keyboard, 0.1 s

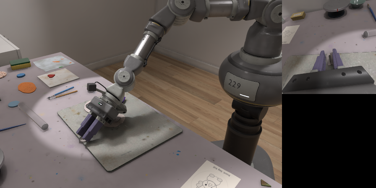R -181 514 627, -57 59 -57, -71 0 71, 26. Camera 1290, 0 50 87, 100 0 0

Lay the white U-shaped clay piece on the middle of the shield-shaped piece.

> d1 r5 x1
